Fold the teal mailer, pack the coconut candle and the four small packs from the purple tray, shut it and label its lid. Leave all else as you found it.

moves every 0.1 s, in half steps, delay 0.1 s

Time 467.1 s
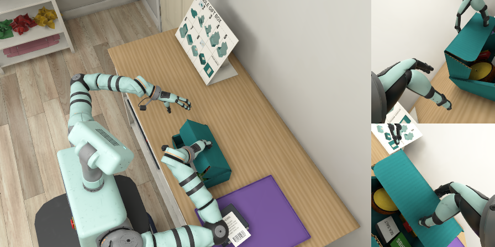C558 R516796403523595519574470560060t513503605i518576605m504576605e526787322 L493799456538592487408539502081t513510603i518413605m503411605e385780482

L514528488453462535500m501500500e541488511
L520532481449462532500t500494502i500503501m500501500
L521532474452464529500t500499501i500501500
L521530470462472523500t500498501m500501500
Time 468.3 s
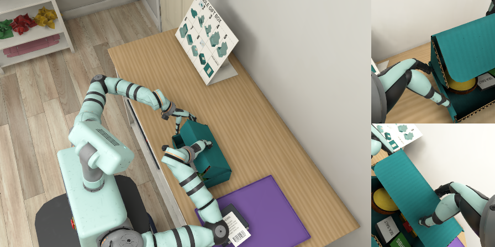C558 R517796404523595519574470560060t513503605i518576605m504576605e526787322 L502816442519587454409498459078t513506605i517417606m504414605e405789483

L500512496
Li500496499
Rt500502499 Lt499500500i500495498
Li499496498
Lt498500500
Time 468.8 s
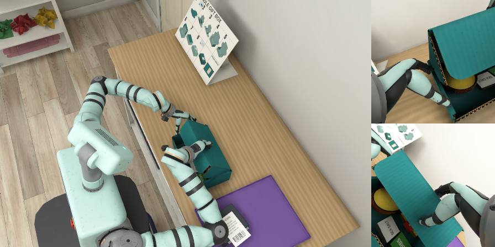C558 R516796403523595519574470560060t513504604i518576605m504576605e526787322 L502817442519587454409498459080t514507604i519415606m504414605e405790483

R502502499t500501500 Li499495498
R504510498499500503500 Lt497500500
R501520497t500500501 L501506497
R493530495503500496500 Li498494497
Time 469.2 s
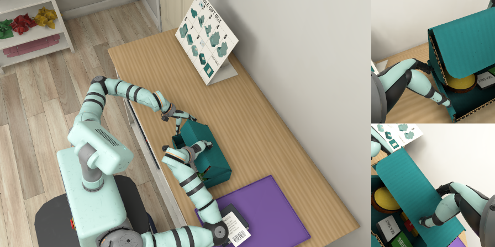C558 R517798403522596518575472560060t513503604i518576605m504576605e526788321 L502817442519587454409498459080t514507604i519415606m504414605e405790483

R487540491507500492500 Li498494497
R485544487508500489500 Lt496500500i498494497
R483544488508498489500 Li498494497
R484542490t499503500i500497500 Li498494497
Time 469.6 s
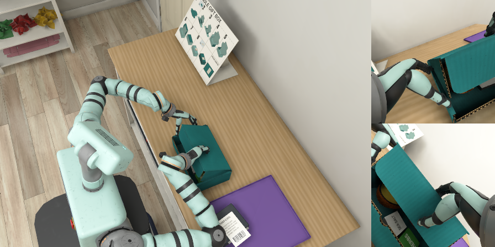C558 R513807402529593523572463558064t514501604i518578605m504577605e524796318 L502817442519587454409498459081t513507604i518414605m504414605e405790483

R487536491500500500500t498503500i500498501m500501500 Li498493496
R490522494493500508500i500497501 Li499493496
R491510496487500515500t498502500i499500501m500502500 Lt496499500i499493496
R494502496485500519500t498502501 Li499493496
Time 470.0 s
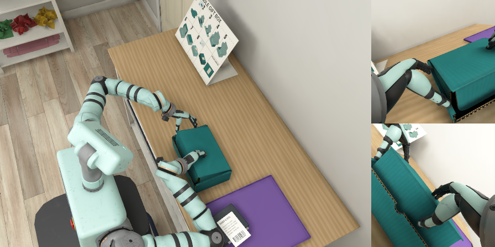C558 R511812400525595520574468560066t513500604i518579605m504579605e523799318 L502817442519587453409497459081t513508604i517411604m504414605e405790483

R494498496483500520500t498500501i499501501m500503501 Li500494496
R494498496483500520500t499498501i500501501m500503501 Li500496498
R492502497485500519500t501495500i500502501m500504501 Lt499497501i500502501
R489514496488500517500i500501500m500502500 Lt499492502i500506502m500502500
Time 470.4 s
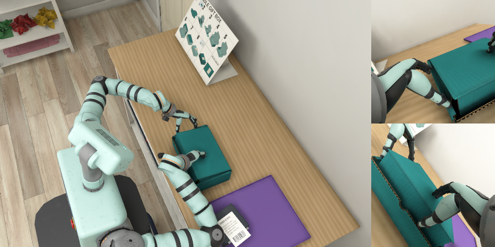C558 R509813400511599508577486562071t511499605i517582606m503583606e523796321 L502817442518587453409497459081t513508604i518409603m504414605e405790483

R489520496492500511500 Lt499487502i500509503m500504500
R492520497 Lt499486503i500510503m500504500
R495518498499498503500i501503499m500498500
Ri501505498m500498500 Lt499488502i499508502
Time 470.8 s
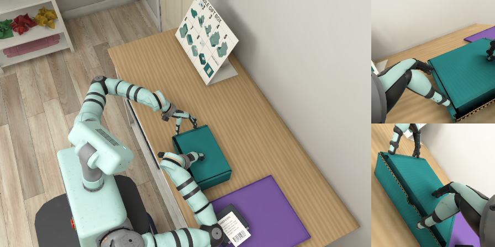C558 R507817400506600505578492563074t513496605i517581607m503585605e523798321 L502817442519587454409497459078t514505605i519413605m504418605e405790483

R501502497498500501500i501505497 Lt498493501i499506501
Ri501505496m500497500 Lt498495501i499504501m500499500
Ri501502496m500496500 Lt498497501i499503501m500498500
R504482494i500500499 L500498500t498498501i499502501
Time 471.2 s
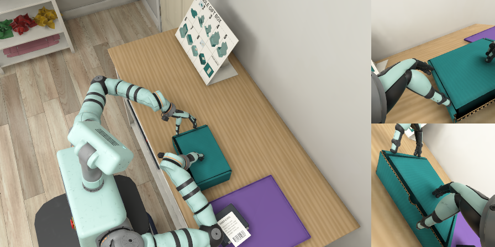C558 R507817400506600505578493563076t513496605i518584603m503585605e523798321 L502817442519587454409498459078t514506605i519414605m504417605e405790483

R509438482i500498502m500496501 L496480513t498499500m500498500
R519414462500508504500m500499500 L490460525503502496500t499495501i499503501m500501500
R535436431501526511500m500501500 L483452533509510487500t500491501i500505501m500503500
R552466407502540517500 L479458535516520479500m500504500e453488499
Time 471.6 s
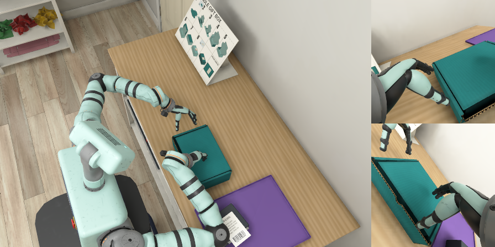C558 R512805391502600505583496556074t513496605i518583605m503582605e528785315 L500811448521587455408503462072t513501606i518417606m504417605e400784484

R561482393501546520500 L479466535522530469500t500503499i500499499m500501500
R567492388502548521500e505472386 L479472538528538462500t499504499i500500499m500501500
R569494387502546521500e492484386 L479474542529540459500t499506499i500497499
R568496390499548521500m500499500e485482389 L479474544529538456500t500498500i500501500m500502500
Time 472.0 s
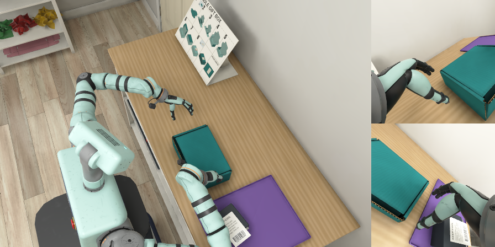C558 R525803368488599509597509524074t513496605i518582605m503582605e529778290 L496804457534587465406533490070t513501605i518419606m504419605e387786482

R567498393499550521500t500507501i500495501m500497500e477478400 L478474545529538456500t500499499i500502500m500503500e479582475
R563500399500554522500t500502500i500497500m500496500e474476412 L478476545530538458500t500498499i500504500m500505500e499596471
R556500411500560527500t500503499i500496499m500495500e476470434 L477476543530540458500t500499499
R554502419501566529500t500505499i500494499m500495500 L481478534524534463500t500497500i500503500
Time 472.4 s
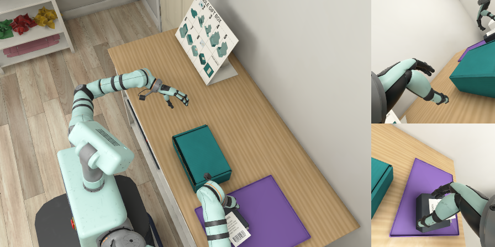C558 R538803347475595517595527485067t513500605i518579606m503579605e523773270 L492799467553580471424560526064t513499604i518422606m504423605e385804476

R553504422501566529500t500504499i500496499m500495500 L491488518513518480500t500498500i500499500
R550504421501566529500t500506500i500494500m500495500 Lt500493501i500503500m500502500
R550502421500566527500t500505500i500494500m500495500 L498496496t500499500i500502500m499500500
R541502435500556522500t500505500i500494500m500495500 Lt500497500i500501500m500501500
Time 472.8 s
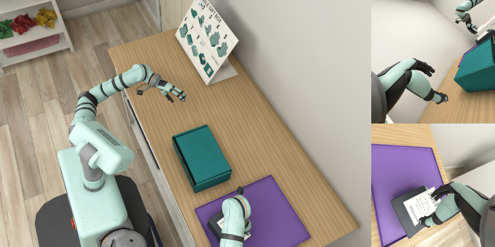C558 R549804330467588534567547443054t513505604i518572605m503573605e518766261 L491797469557576471432565535058t513495605i518424606m504425605e387808475

R521500465499530512500t500505500m500495500 Lt500502500i500501500m500499500
Rt500501500m500499500
Rt501513499i500491500m500496500 Lt500502500
Rt500501500i500499500m500499500
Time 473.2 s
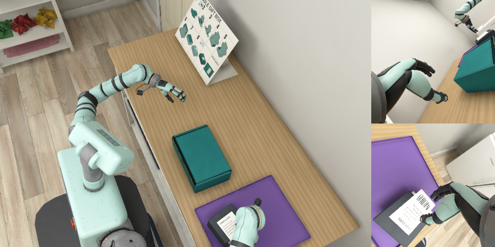C558 R552804326467587538557550434045t513510604i518567605m503569605e517764260 L491797469557576471432564535060t513497605i518424606m503424605e387808475

Rt501514498i500491499m500495499
Rt499496500i500504500m500499500
Rm500501500
Rm500502501
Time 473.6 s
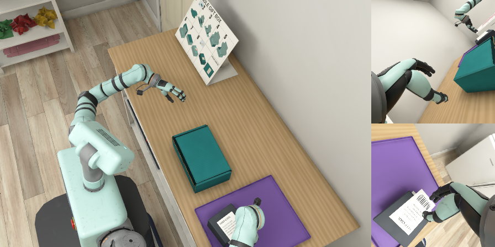C558 R552804326468587538557550434039t513515604i518565605m503566605e517764260 L491797469557576471432564535060t513497605i518424606m503424605e387808475

hold
Rt500499500
hold
R498498496503500501500t500499500i500501500m500501499
R504522487515508513500t500497500i500503500m500503499e492528484
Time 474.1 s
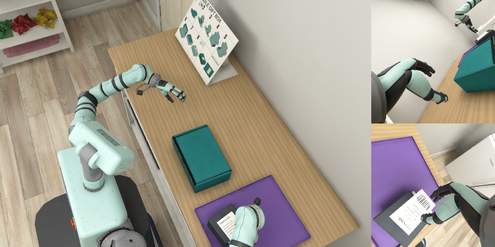C558 R552804326467586538557550435044t512511604i518568605m503568605e517764260 L491797469557576471432564535060t513497605i518424606m503424605e387808475

R512552474530516525500m500503500
R511556477526514521500
R505542488
R497532499503502501500
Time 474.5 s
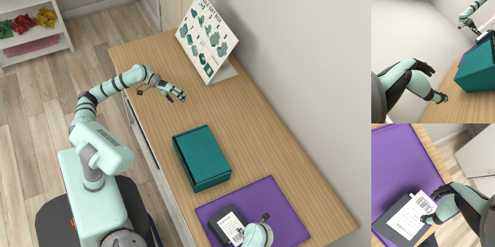C558 R554815323461574554544567440049t512509604i518570605m503571605e514772255 L491797469557577471432564535060t513497605i518424606m503424605e387808475

R494528505t500503500i500498500m500498500
R495518503t500506500i500494500m500495500
Rm500495500
Rt500505500i500495500m500495500
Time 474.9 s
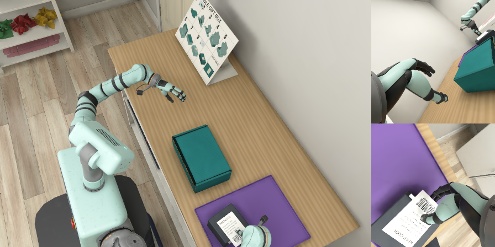C558 R553819324461574555543567440041t512513604i518566605m503567605e514774255 L491797469557576471432564535060t513497605i518424606m503424605e387808475

Rt500504500i500495500m500495500
Rt500504500m500495500
Ri500496500m500495500
Rt500504500i500496500m500495500
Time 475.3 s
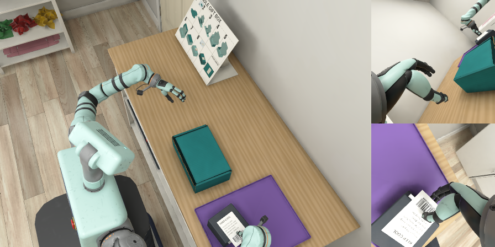C558 R553819324461574555544567440032t512517604i518561605m503562605e514774255 L491797469557576471432564535060t513497605i518424606m503424605e387808475

Ri500496500m500495500
Rt500504500i500496500m500495500
Rt500504500i500496500m500495500
Rt500504500i500496500m500495500
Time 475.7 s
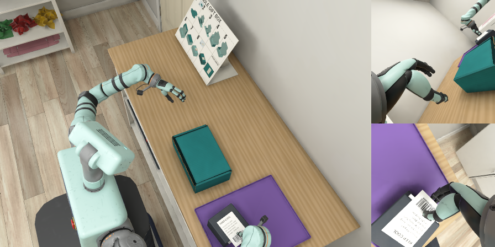C558 R553819324461574555544567440023t513521604i518556605m503556605e514774255 L491797469557576471432564535060t513497605i518424606m503424605e387808475

Rt500504500i500496500m500495500
Rt500504500i500496500m500495500
Rt500504500i500496500m500494500
Rt500504500i500496500m500494500
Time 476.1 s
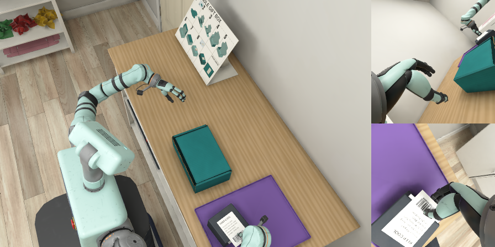C558 R553819324461574555544567440013t513525604i518552605m503550606e514774255 L491797469557576471432564535060t513497605i518424606m503424605e387808475

Rt500504500i500496500m500494500
Rt500504500i500496500m500494499
Rt500504500i500496500
Rt500505500i500495500m500497500
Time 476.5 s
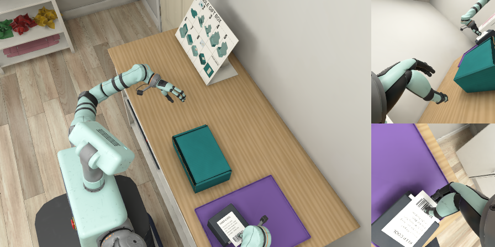C558 R553819324461574555544567440004t513529605i518547605m503544605e514774255 L491797469557576471432564535060t513497605i518424606m503424605e387808475

Rt500499500i500495500
Rt500502500i500498500m500499500
Rt500507498i499497498m500499499
Rt501512496i499496497m500498498
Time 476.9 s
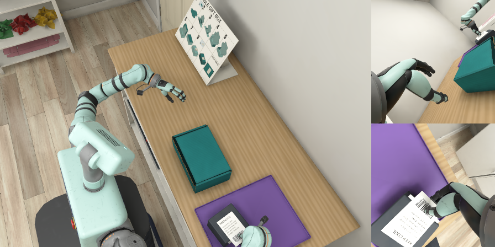C558 R554819324461574555543567440002t513529605i518545606m503542605e514774255 L491797469557577471432564535060t513497605i518424606m503424605e387808475

hold
Rt501510497i500496499m500497499
R494482505
R487458515
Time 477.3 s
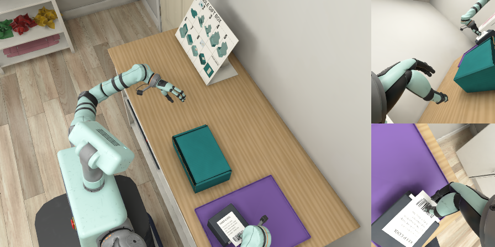C558 R553818324461574555544567440000t513533604i518544604m503543605e514773255 L491797469557577471432564535060t513497605i518424606m503424605e387808475

R480442523m501495498
R478438527t500506498
R478438527
R478440527
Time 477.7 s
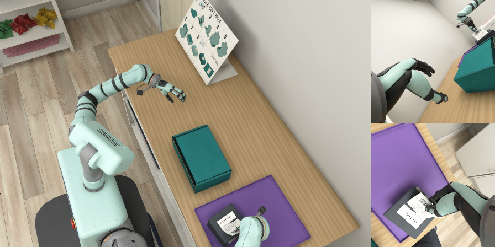C558 R549805330461575554544567440000t513533604i518543605m504541605e516767258 L491797469557576471432564535060t513497605i518424606m503424605e387808475

R481440525
R482438522e507460519
R480442528500496500500e506452521
R478450536500490500500e510456529
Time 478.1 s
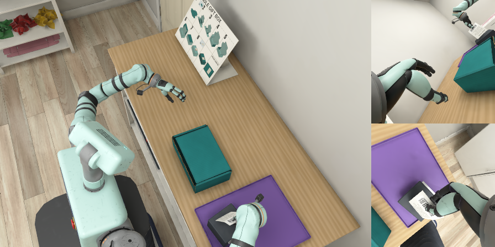C558 R545793336461575554545567440000t513533604i518543605m504541605e517758262 L491797469557576471432564535060t513497605i518424606m503424605e387807475

R473466558502474499500e522466549
R471484586501456497500e535484574
R469494603499446498500e542504593
R466494606499444498500 Li500499500m500501500
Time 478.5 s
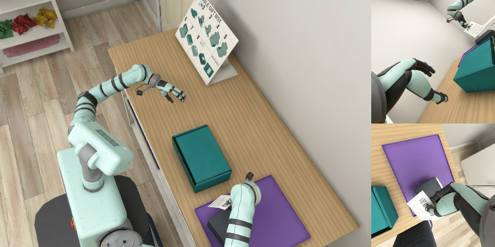C558 R539789353448575540561566455000t513533604i518543605m504541605e524754277 L491798469557577471432564535060t513497605i518424606m503424605e387808475

R463496606501444497500 L513502469504514503500t500495500i500505500m500505500
R462498606503444496500 L531510424505534506500t500490500i500510500m500506500
R463498606503444496500 L544514400506544508500t500490500m500511500
R464498607501444497500e502520624 L550516394509546509500t500490500i500510500m500512500
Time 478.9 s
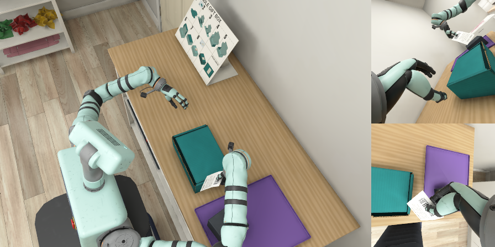C558 R531788376437576514575564485000t513533604i518543605m504541605e529755301 L497800456547580462438560551046t513490605i518432606m503430605e397807477

R463498608503446496500e492522627 L550516394509546509500t500490500i500512500m500512500
R462500606503446496500e479520623 L546516396509546509500t500490500i500513500m500512500
R461498605502444495500e465518627 L532510426505532506500t500490500i500513500m500512500
R460496603502444495500e450516628 L512500467t500489500i500507500m500506500
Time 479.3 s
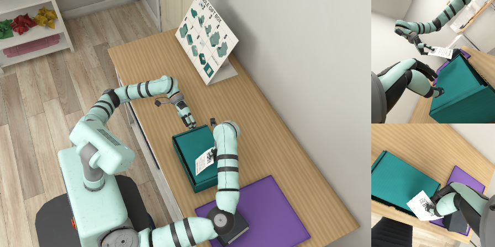C558 R524788400439578486576563518000t513533604i518543605m504541605e524758329 L506804436529585455454553571021t513479605i518446606m503445606e417806477

R469498572501462497500 Lt500495499i500505499m500506499
R485498528502486499500 Lt500495499
R497500499 Lt500497499i500504499
Lt500501500i500501500m500500501
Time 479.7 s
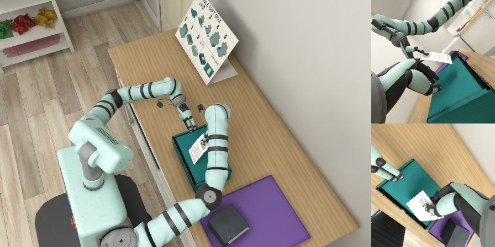C558 R520789410443578476572562530000t513533604i518543605m504541605e519759341 L506804435529585455454553571009t513472604i518451605m504451605e418806476

Lt500501500m500499500
Lt500496499i500502499m500502499
R497502499503496501500 L497496499t500499500i500499500m500501500
R500518500511490504500 Lt500496499i500502499m500502499
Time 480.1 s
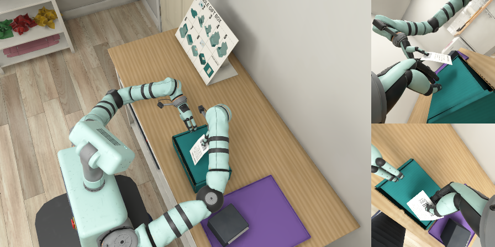C558 R520789409443578476572562532000t513533604i518543605m504541605e519760340 L506804435529585455454553571006t513470604i517453605m504451605e418806476

R504530498517484507500 Lt501493498i500504499m500502499
R504532496515484508500 Lt501490497i500507498m500504499
R503530496512490505500 L501498493m500503499
R499524498506496504500 L505500484502502499500t499505502i500495501m500498501
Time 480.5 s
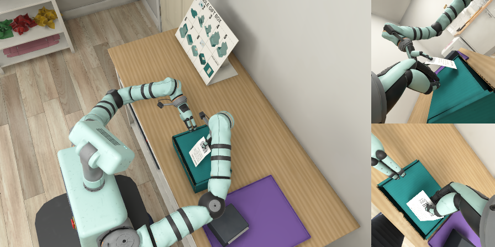C558 R521797410441578479565561545000t513533604i518543605m504541605e522770337 L507805435529585455454553571000t513464602i518456604m504454604e418806476

R502520499 L512504476
R513522503 L515506472500502500500i500496501
R521522505 L517506471500502500500
R521524507 L517504471500502500500
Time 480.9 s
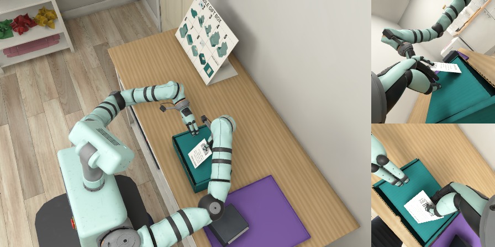C558 R524802411441578479564561546000t513533604i518543605m504541605e521774338 L510806429528585455456553572006t513470604i518451605m503451605e422808474

R519526506 L515504472500502500500
R517528503 L515506472500502500500
R515528504 L517506467500502500500
R513528503e489524514 L519510453
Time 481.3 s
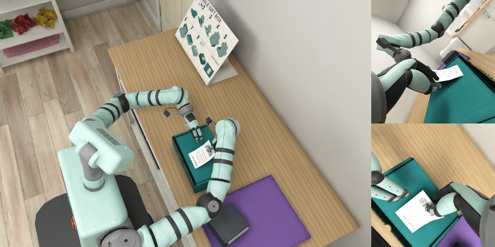C558 R528809413441578479564562546000t513533604i518543605m504541605e519777341 L514808423527585454457553573007t513470604i518451605m504451605e427809472

R507524501 L520514445
R502512499 L521518447
L516520456
L507524474
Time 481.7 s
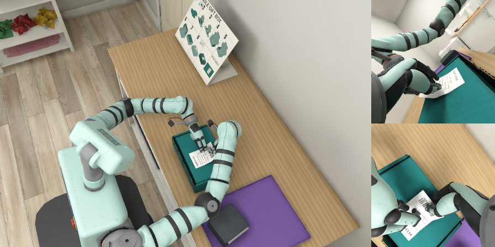C558 R530812413441578479564561546000t513533604i518543605m504541605e519780342 L518813413527585454457553573007t513470604i518451605m504451605e432813468

L502522490
L500512496
hold
L501502497
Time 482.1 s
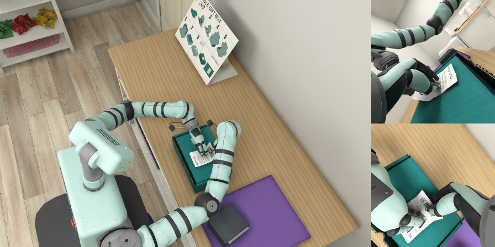C558 R529812413441578479564561546000t513533604i518544605m504540605e519780342 L518816411527585454457553573003t513467603i518451605m504451605e432815466

Lt500505501
R501496497t500504499i500497499m500499499 L498500496t500506502
Rt500501500i500499500m500499500 L489500492t500507502
R501496497t500499500i500501500m500501500 L486500489t500507502
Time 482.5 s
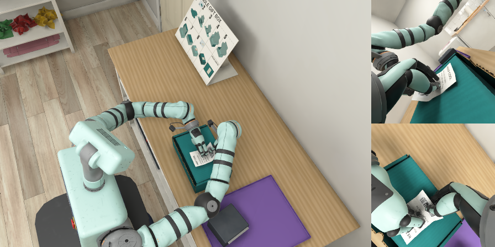C558 R530812413441578479564561546000t513533604i518544605m504541605e519780342 L518816411527585454457553573003t512467603i518451605m504451605e432815467

R501496497t500498500i500502500m500502500 L489500492t501508502
R506494499503498496500t500498500i500503500m500503500 Lt502508502
R526486507510496488500t500497500i500503500m500503500 Lt504509502
R538480508521492479500t500493500i500507499m500510500 Lt505510503
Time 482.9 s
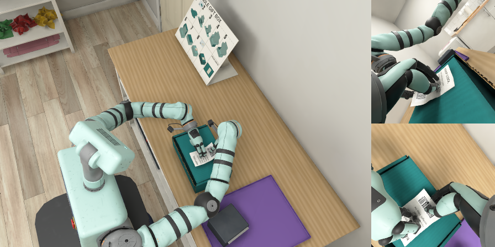C558 R532812415444581480566557549002t513530604i518547606m504543605e518780342 L517816410527585454457553573003t505467603i518451605m504451605e431815467

R528474493535488467500t499492500i500510499m500512500 Lt507510503
R508472476544484458500t499498500i500507500m500506500 Lt512510504
R477486467546482454500i500502500 Lt511509503
R457504468545482455500t500505500m500496500 L497502495500500500500t511510502
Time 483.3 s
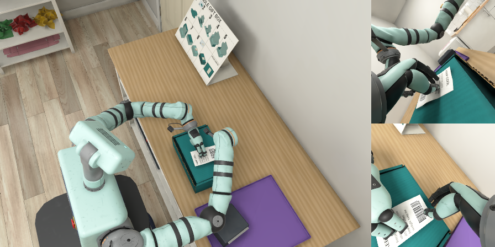C558 R535809412472596502571519568015t513526604i518554605m504552605e524790326 L517816410527585454457553573005t510469604i518451605m504451605e431815467

R450518476538484463500t500506500i500497500m500496500 Lt511510502
R456526484527488473500e482574455 L497504499
R473530491513494487500i500497500
R489528496i500497500 L496502497t503510502
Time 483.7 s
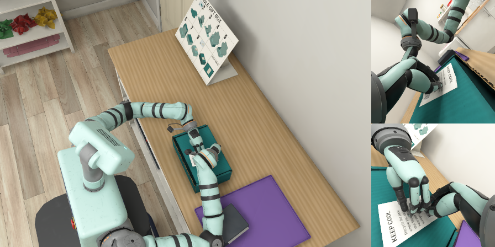C558 R527814409492598520565490575006t513531604i518551605m504548605e522804315 L517816410527585454457553573006t517469604i518451605m504451605e431815467

R503516501i500497500 L491502491
R513504504i500497500 L484504486t501510502
R519502506t500505498i499499499m499500500 L480506483t502509502
R519502506t500511496i499496498m500498499 L479506481
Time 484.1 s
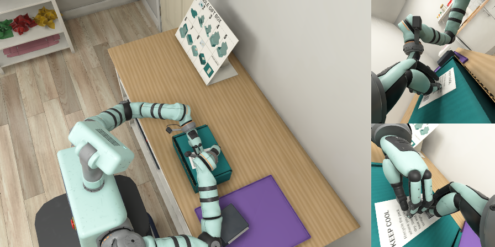C558 R529816410492598520565490575003t514532604i518548605m504547604e521805315 L514816408528585454457553573006t514470604i518451605m504451605e430816467

R520500508t501516494i499493497m500496499 L482506482
R519498506t501512495m500498500 L481506480t504510503
R518498504 L481506480
R496496496 L502496499
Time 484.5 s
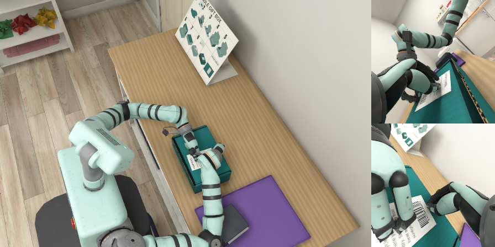C558 R533816412492598520565490575000t514540602i517547604m504542602e521804316 L511816405528585455457553573006t511469605i518451605m504451605e427816467

hold
hold
L497502499t501509501
Lt500508501
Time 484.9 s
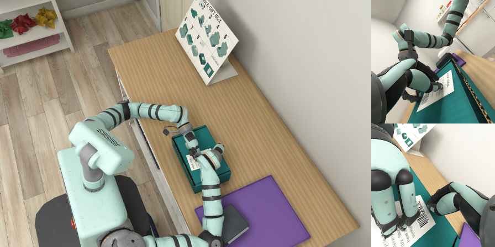C558 R532816411492598520565490575000t513540601i517547604m504543603e521804316 L512815406527585454457553573007t516471605i518451605m504451605e428816467

R500498500 L496502497
R509500504 L489508492t499508501
R517502507 L481514485t499508501
R513502504 L486516485t501508501
